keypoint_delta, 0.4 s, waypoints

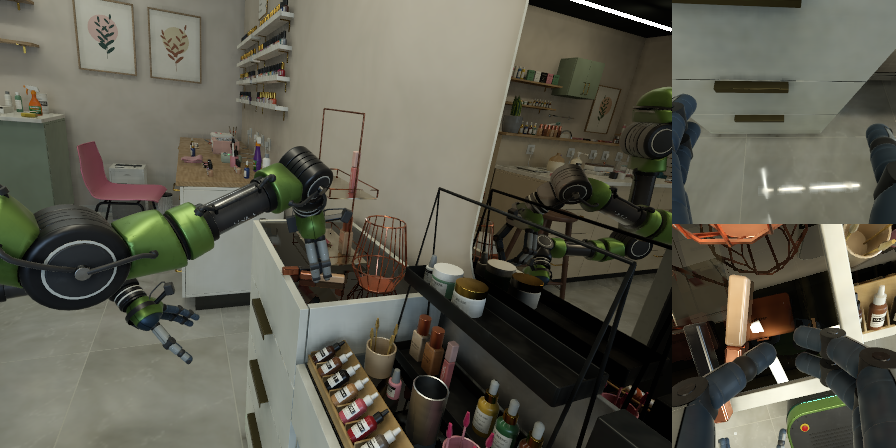R 1 331 703, 25 97 5, 20 0 -98, 14, tips 0 -15 143, 12 16 145, -12 16 145. L -294 556 751, 72 65 23, 29 2 -96, 126, tips 0 75 145, 12 -74 147, -12 -74 147. Camera 1231, 3 30 95, 99 -11 0

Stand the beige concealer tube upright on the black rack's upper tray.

R492501549515497503507497482t500494503i500504501m500504501 L500500500500500500500500500
